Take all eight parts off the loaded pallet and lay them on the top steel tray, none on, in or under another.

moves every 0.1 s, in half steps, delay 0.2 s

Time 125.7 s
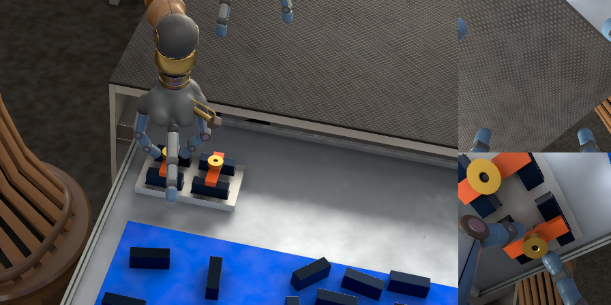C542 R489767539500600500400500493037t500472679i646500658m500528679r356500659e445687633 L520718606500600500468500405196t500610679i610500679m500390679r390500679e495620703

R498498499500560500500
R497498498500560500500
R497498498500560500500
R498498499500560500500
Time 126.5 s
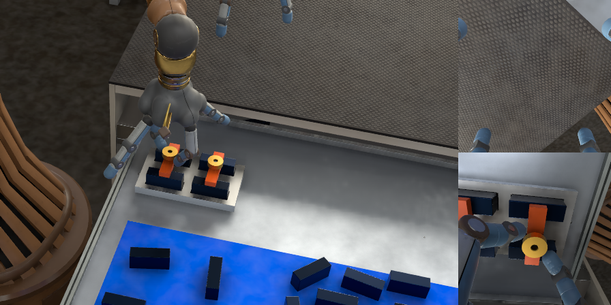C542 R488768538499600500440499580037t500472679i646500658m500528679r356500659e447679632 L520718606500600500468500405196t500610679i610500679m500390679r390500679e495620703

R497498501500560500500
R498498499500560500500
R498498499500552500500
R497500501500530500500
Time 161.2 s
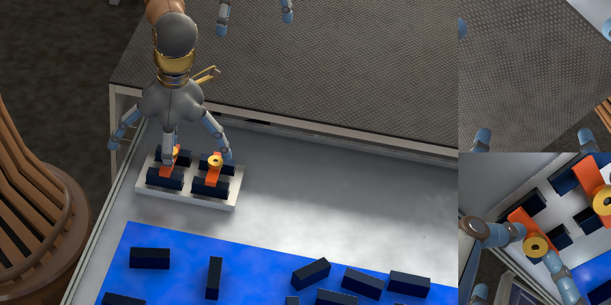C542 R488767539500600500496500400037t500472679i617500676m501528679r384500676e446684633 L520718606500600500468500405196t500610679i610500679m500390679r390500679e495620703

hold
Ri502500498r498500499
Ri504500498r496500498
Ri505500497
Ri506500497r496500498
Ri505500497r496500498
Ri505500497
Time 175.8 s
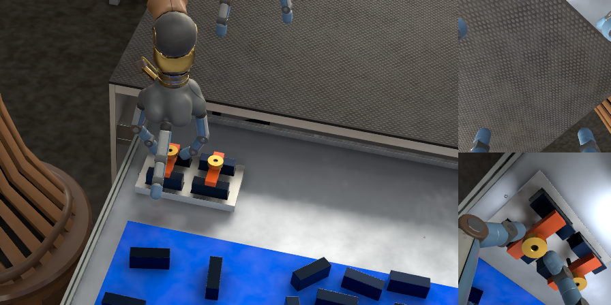C542 R488767539500600500598500478039t500471679i646500657m500529679r356500659e450660629 L520718606500600500468500405196t500610679i610500679m500390679r390500679e495620703

R497500498501562498500
R497500498500544500500
R497498498500522500500
R497498501500506500500
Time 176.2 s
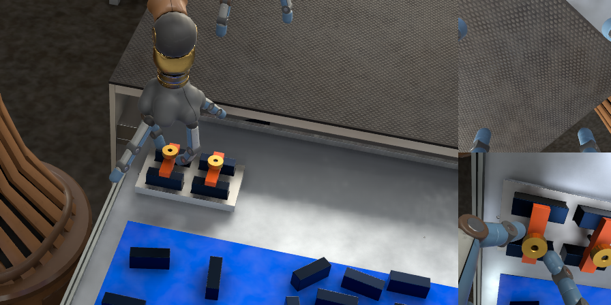C542 R488767539500600500569500427039t500471679i646500657m500529679r356500659e451659629 L520718606500600500468500405196t500610679i610500679m500390679r390500679e495620703

hold
hold
Rt500501500m500498500r498500498
Rt500504500m500495500
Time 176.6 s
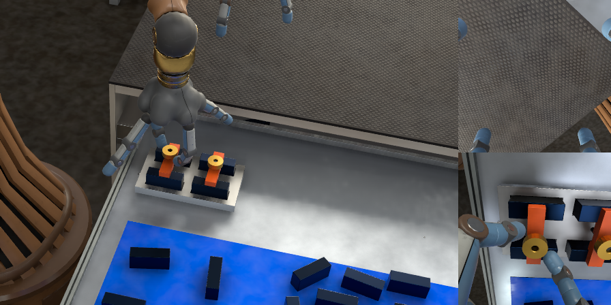C542 R488767539500600500561500421039t500471679i646500657m500529679r356500659e451659629 L520718606500600500468500405196t500610679i610500679m500390679r390500679e495620703

Rt500504500m500495500
Rt500505500m500494500
Rt500501499m500496498
Rt500510495i496500504m500483491r500500499
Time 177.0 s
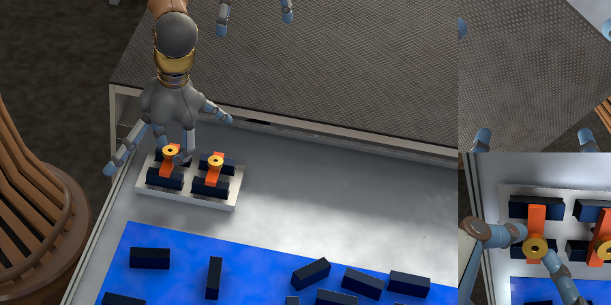C542 R488767539500600500561500421033t500474679i646500657m500526679r357500660e451659629 L520718606500600500468500405196t500610679i610500679m500390679r390500679e495620703

Rt500519488i493500506m500470481r503500503
R497498498501488498500t500525484i493500506m500462473r506500505
R497496498501474498500t500526483i492500506m500460471r507500505
R497496498500454500500t500528482i492500506m500458469r508500506
R497496498500434500500t500528481i492500506m500458468r507500505
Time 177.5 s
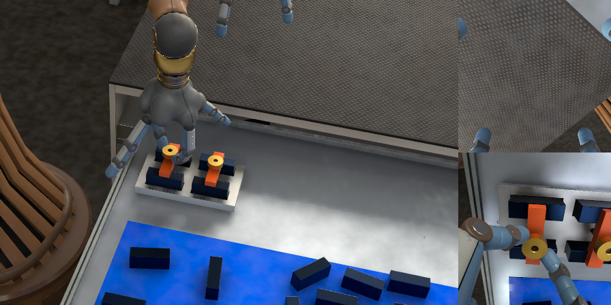C542 R488767539500600500564500423025t500478677i641500662m500523678r361500664e451659629 L520718606500600500468500405196t500610679i610500679m500390679r390500679e495620703

R497496498500420500500i492500505m502459468r507500505
R497496498500412500500i492500505m503459469r504500503e503518499
R497496498500408500500i492500505r502500501
R497494498500406500500i492500505
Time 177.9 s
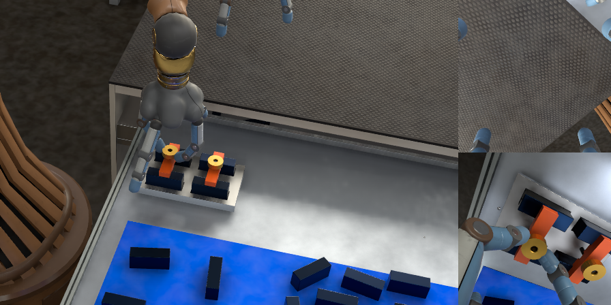C542 R488767539500600500592500460024t500478677i631500669m498522678r370500670e451659629 L520718606500600500468500405196t500610679i610500679m500390679r390500679e495620703

R497494498500406500500
R497496498498406499500
R497496498498406499500
R498494499500406500500
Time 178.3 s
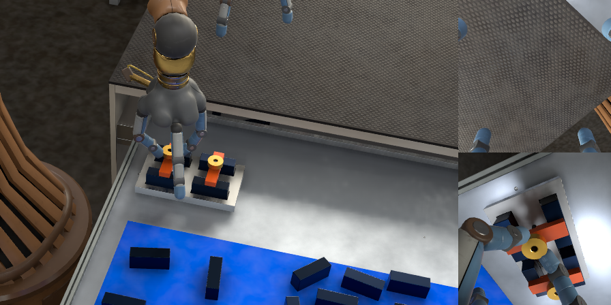C542 R488767539500600500595500530024t500478677i622500675m499522678r376500674e450662630 L520718606500600500468500405196t500610679i610500679m500390679r390500679e495620703

R498496499500406500500
R498496499500408500500
R498494499500408500500e499516502
R497496498500406500500
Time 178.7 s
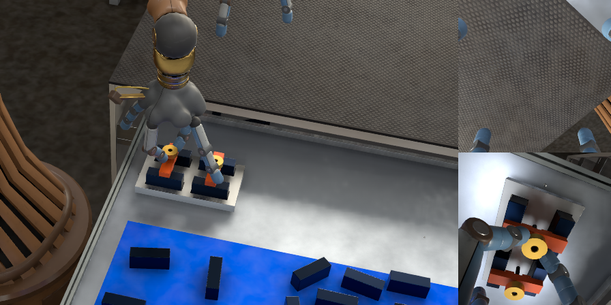C542 R488767538500600500552500586024t500478677i621500675m499522678r377500675e450664630 L520718606500600500468500405196t500610679i610500679m500390679r390500679e495620703

R497496498500406500500
R498496499500406500500
R498496499500406500500
R497494501501408498500e498522499
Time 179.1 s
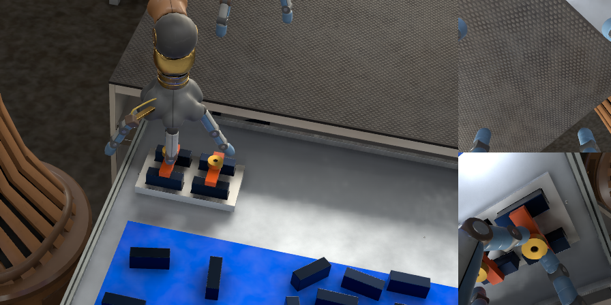C542 R488767538500600500483500598024t500478677i621500675m499522678r377500675e450666631 L520718606500600500468500405196t500610679i610500679m500390679r390500679e495620703

R497494501501408498500
R497494501498406499500
R497494501498406499500
R497494501500408500500t499528482i499500500m503459469r494500496
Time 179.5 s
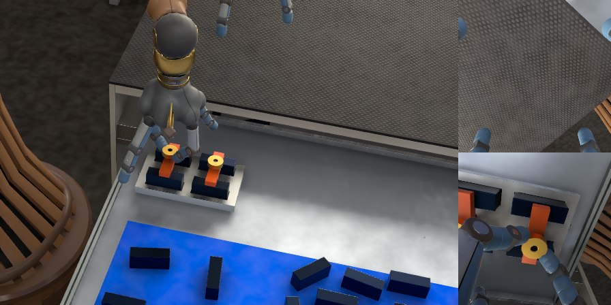C542 R489767538500600501428500570024t500478677i621500675m499522678r377500675e449670631 L520718606500600500468500405196t500610679i610500679m500390679r390500679e495619703

R497494501500408500500
R497494501501406498500
R496494500501406498500t499527482i497500501
R496494500500406500500
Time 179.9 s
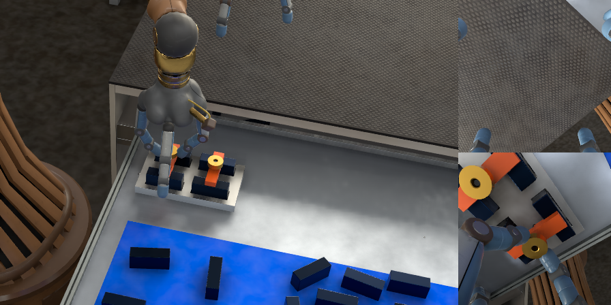C542 R489767539500600500400500497024t500478677i620500676m500522678r376500674e448673633 L520718606500600500468500405196t500610679i610500679m500390679r390500679e495619703

R498492499500406500500
R498494499500408500500t499526483i498500501m501460470
R498494499500410500500
R497494498500418500500
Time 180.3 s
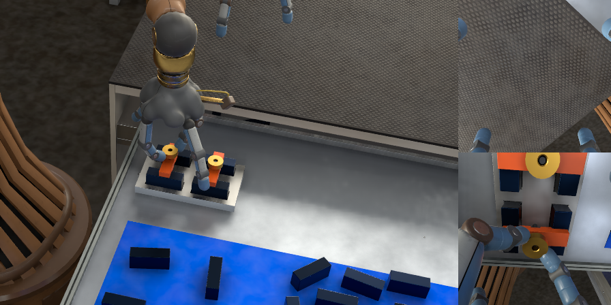C542 R489767539500600500422500438024t500478677i617500676m501522678r376500674e447677633 L520718606500600500468500405196t500610679i610500679m500390679r390500679e495619703

R497494498500432500500
R497498498500448500500
R496500500502466501500
hold
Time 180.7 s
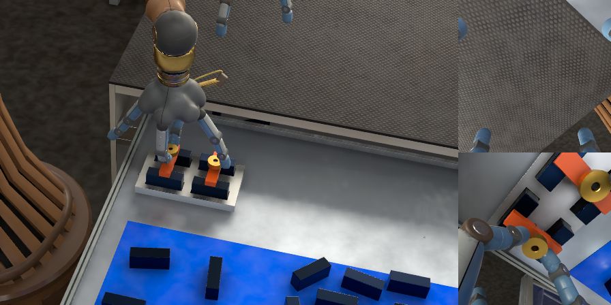C542 R489766539500600499481499402024t500478677i618501676m500522678r376500674e446681633 L520718606500600500468500405196t500610679i610500679m500390679r390500679e495619703

hold
hold
hold
hold
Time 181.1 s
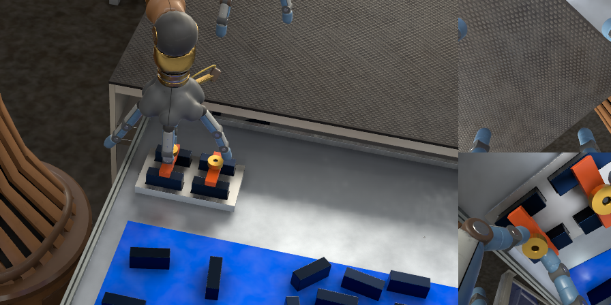C542 R488766539500600500496500400024t500478677i616500677m501522678r376500674e446682633 L520718606500600500468500405196t500610679i610500679m500390679r390500679e495619703

hold
R497498498
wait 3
R497494498
R497490498
R497488498
R496488500
R496488500
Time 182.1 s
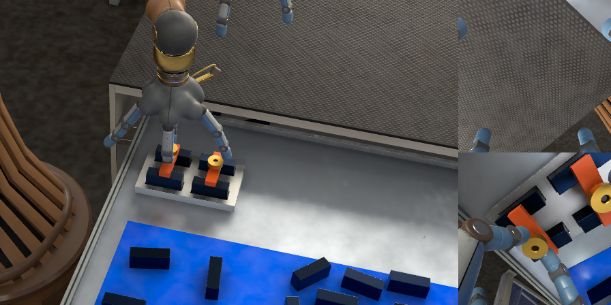C542 R488765539500600500495500400024t500478677i616500677m501522678r376500674e446681633 L520718606500600500468500405196t500610679i610500679m500390679r390500679e495619703

R497488498
R497490498
Rm496460471
hold
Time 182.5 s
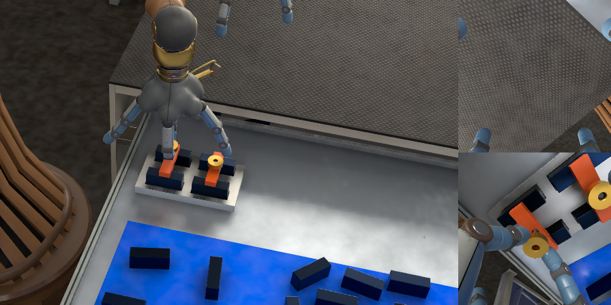C542 R488763539500600500495500400024t500478677i616500677m504522677r376500674e446680633 L520718606500600500468500405196t500610679i610500679m500390679r390500679e495619703

hold
R498494499
R498488499
R499480497
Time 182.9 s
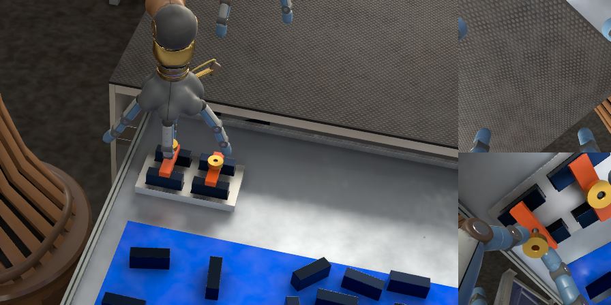C542 R488762539500600500495500400024t500478677i616500677m502522677r376500674e446680633 L520718606500600500468500405196t500610679i610500679m500390679r390500679e495619703

R502476492
R512474484500502500500
R524478477500504500500
R533486469
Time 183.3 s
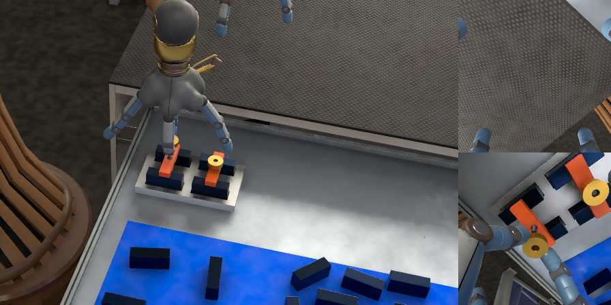C542 R488760538500600500495500400024t500478677i616500677m502522677r376500674e447678633 L520718606500600500468500405196t500610679i610500679m500390679r390500679e495619703

R540496459501502498500
R542500455501504498500t500527482m497461471
R544500454
R543500456498504499500
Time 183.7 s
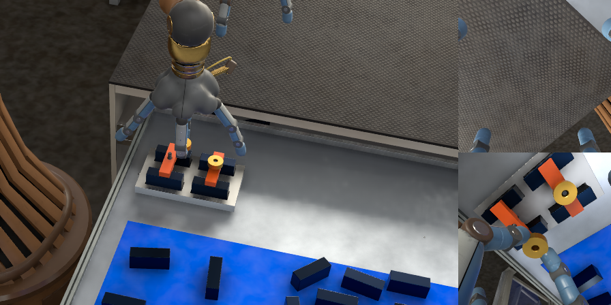C542 R496756531499600500493500400024t500478677i616500677m502522677r376500674e452676625 L520718606500600500468500405196t500610679i610500679m500390679r390500679e495619703

R542498455
R543498456499504497500
R546500456e521508435
R548502457499502497500
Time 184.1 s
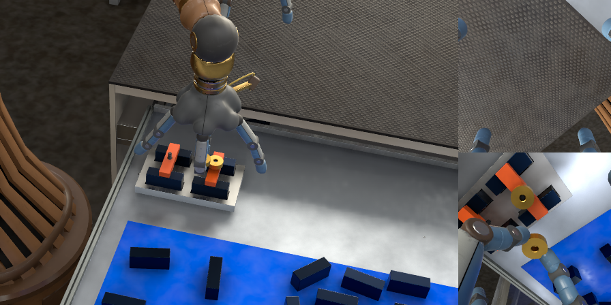C542 R506756522499600500490500400024t500478677i616500677m500522677r376500674e457676613 L520718606500600500468500405196t500610679i610500679m500390679r390500679e495619703

R547502458499504497500
R545504457499504497500
R540514459499504497500
R535528463
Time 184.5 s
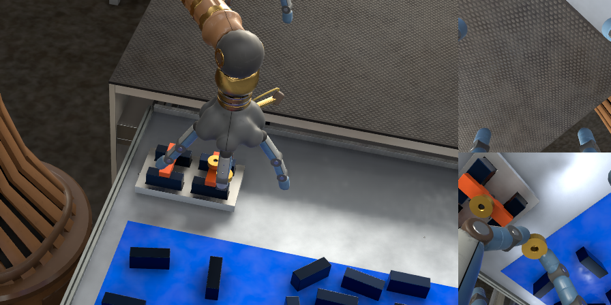C542 R517757513499600500487500401024t500478677i616500677m499522677r376500674e461676600 L520718606500600500468500405196t500610679i610500679m500390679r390500679e495620703

R530538469499502497500m501460471
R520548479501504498500
R510554487
R501554494499502497500
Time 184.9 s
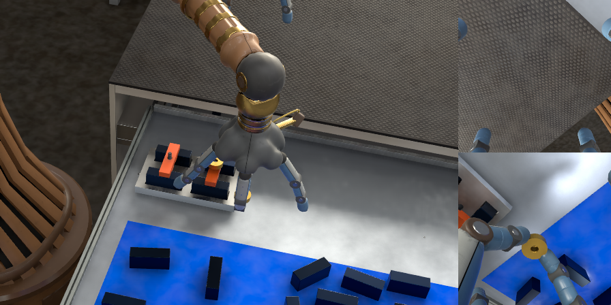C542 R526763505499600500485500401024t500478677i616500677m499522677r376500674e463679587 L520718606500600500468500405196t500610679i610500679m500390679r390500679e495620703

R498546499499502497500
R496536502499502497500
R494528501
R497520501
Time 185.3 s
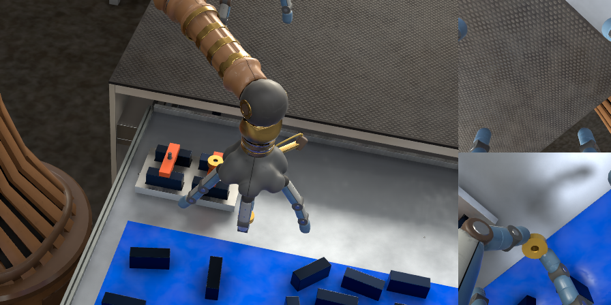C542 R528773503499600500483500401024t500478677i616500677m500522677r376500674e462684582 L520718605500600500468500405196t500610679i610500679m500390679r390500679e495620703

R497512501
R497506501500502500500
R497500501
hold
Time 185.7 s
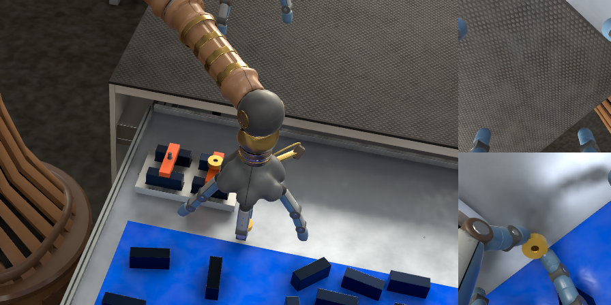C542 R528780503500600500482500402024t500478677i616500677m500522677r376500674e462687582 L520718606500600500468500405196t500610679i610500679m500390679r390500679e495620703

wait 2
R497500501
R498502499
R498502499
R496502500
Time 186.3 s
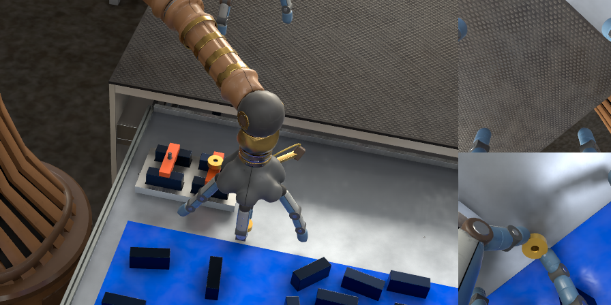C542 R528780503500600500481500402024t500478677i616500677m500522677r376500674e462687582 L520718606500600500468500405196t500610679i610500679m500390679r390500679e495620703

R496502500
R496502500
R497502501
R497502501
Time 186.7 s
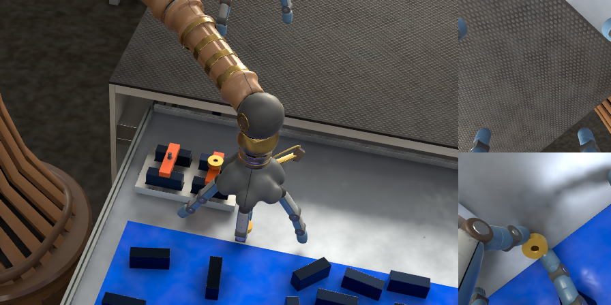C542 R528781503500600500482500402024t500478677i616500677m500522677r376500674e462688581 L520718606500600500468500405196t500610679i610500679m500390679r390500679e495620703

R498502499
R498502499
hold
R497500501m500461472
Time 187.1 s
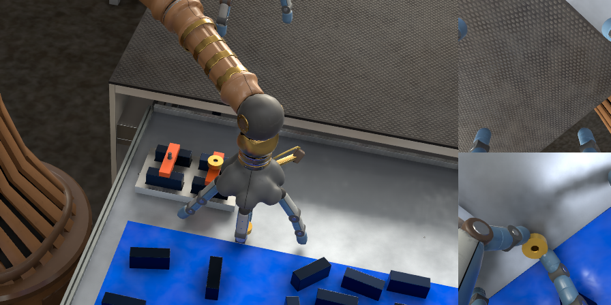C542 R528782503499600500482500402024t500478677i616500677m500522677r376500674e461688581 L520718606500600500468500405196t500610679i610500679m500390679r390500679e495620703

R496502500
R496504500
R497498501
hold
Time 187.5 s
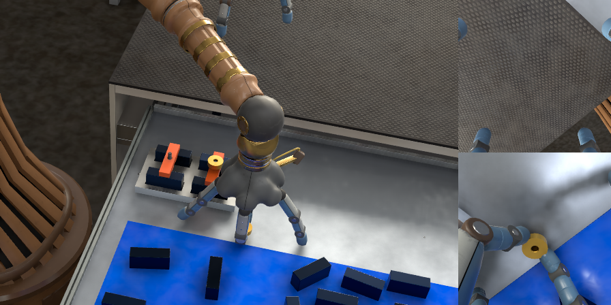C542 R528783503500600500482500402024t500478677i616500677m500522677r376500674e461689581 L520718606500600500468500405196t500610679i610500679m500390679r390500679e495620703

hold
R497498498
hold
hold
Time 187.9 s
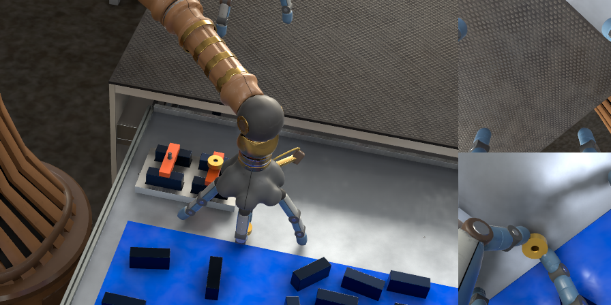C542 R528783503500600500482500402024t500478677i616500677m501522677r376500674e461689581 L520718606500600500468500405196t500610679i610500679m500390679r390500679e495620703

Rt500526483m500462473
Rt500513493m500480489r498500499
Rt500499500m500499500r499500500
Rm500501500
Rt500499500m500502500
Rt500499499m500502499r501500501
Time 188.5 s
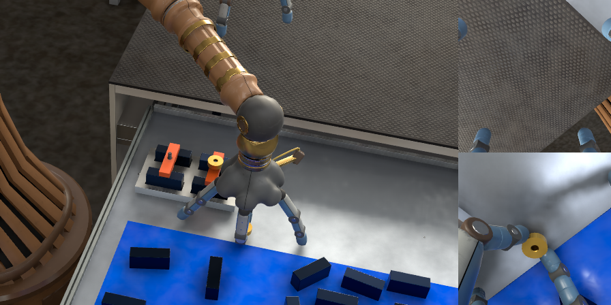C542 R528783503500600500481500402027t500476678i616500677m501523678r376500674e461689581 L520718606500600500468500405196t500610679i610500679m500390679r390500679e495620703

Rt500497500i504500498m500504500r499500499
Rt500493500i516500492m499507500r489500493
Rt500494501i517500490m499506501r484500488
Ri516500490r484500488
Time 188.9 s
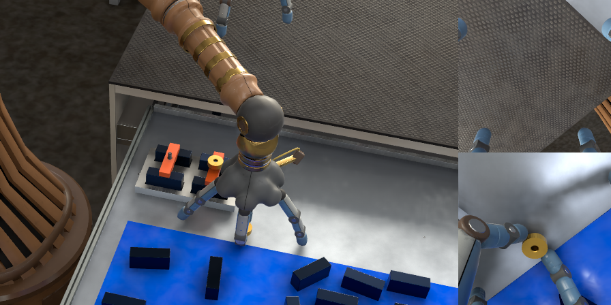C542 R528783503500600500481500402033t500474677i618500676m501526678r376500674e461689581 L520718606500600500468500405196t500610679i610500679m500390679r390500679e495620703

Rt500499501i508500494m500502501
R498490499i508500494m500502501r491500493
R497474498i507500495m500503501r491500492
R496452500m500501500r495500496
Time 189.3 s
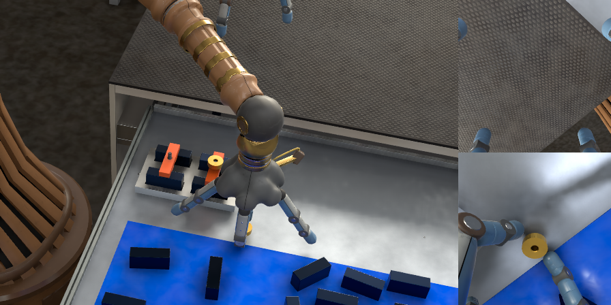C542 R528783503500600500482500402042t500469678i635500667m500530678r362500664e461689581 L520718606500600500468500405196t500610679i610500679m500390679r390500679e495620703

R495434504i505500496r496500497
R494424510i507500494
R493424515
R493436515500500500500
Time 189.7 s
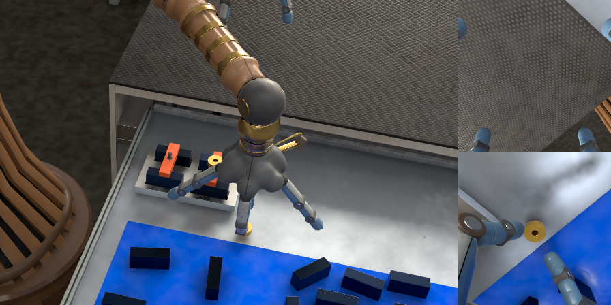C542 R528771504500600500482500402044t500469679i641500662m500532679r354500658e462684584 L520718606500600500468500405196t500610679i610500679m500390679r390500679e495620703

R493454512
R491472506i501500499
hold
hold
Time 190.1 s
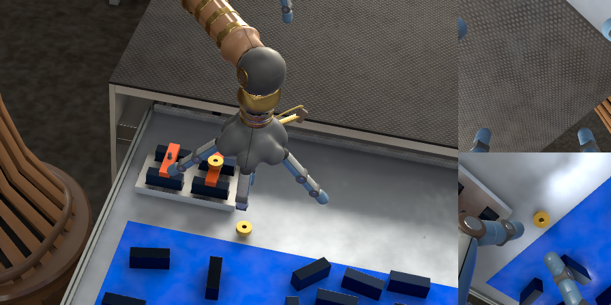C542 R527759507501600500482500402044t500469679i645500658m500532679r355500659e463677589 L520718606500600500468500405196t500610679i610500679m500390679r390500679e495620703

hold
hold
Rt500499501m500501501
Rt500487504i496500503m500513504r505500503
Rt500462507i484500511m500539507r516500511
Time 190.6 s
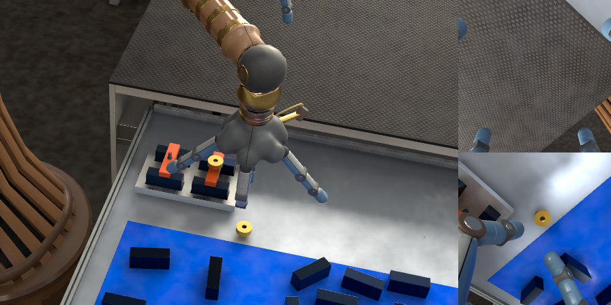C542 R526759507500600500482500402044t500468679i645500659m500532679r355500659e463676590 L520718606500600500468500405196t500610679i610500679m500390679r390500679e495620703

Rt500442504i473500517m500563503r527500517
Rt500438496i474500513m500563496r524500513
Rm500543493r515500506
Rt500480494i493500501m500520494r508500501
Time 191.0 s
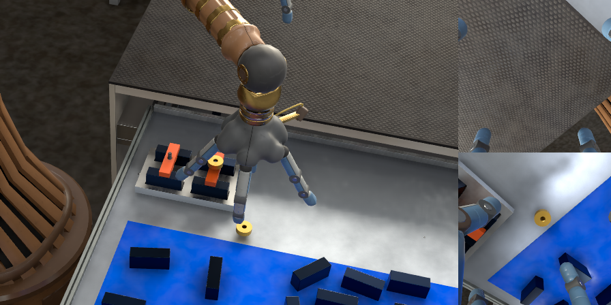C542 R526759507500600500482500402140t500420686i620500676m500579686r379500676e463676590 L520718606500600500468500405196t500610679i610500679m500390679r390500679e495620703

Ri499500499r502500499
hold
hold
R496498500500504500500t500509500i497500500m500497500r503500500
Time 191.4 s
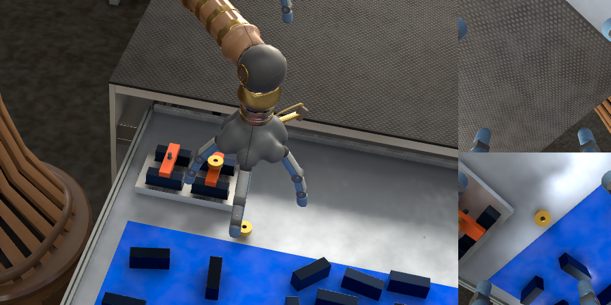C542 R526759507500600500482500402196t500391679i610500679m500609679r391500679e463676590 L520718606500600500468500405196t500610679i610500679m500390679r390500679e495620703

R494498501500510500500t500513500i491500500m500491500r509500500
R494498501500520500500t500512500i489500500m500488500r512500500
R495498504500528500500t500508500i489500500m500489500r511500500
R493498503500534500500t500505500i490500500m500489500r511500500
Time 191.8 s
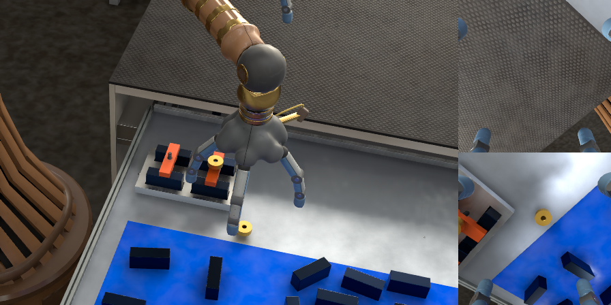C542 R526759507500600500478500402187t500398679i605500679m500605679r394500679e463676590 L520718606500600500468500405196t500610679i610500679m500390679r390500679e495620703

R492498505500542500500t500504500i489500500m500489500r511500500
R492498505500552500500t500504500i489500500m500489500r511500500
R493498507500558500500t500506500i489500500m500489500r511500500
R492498509500564500500t500507500i489500500m500489500r511500500
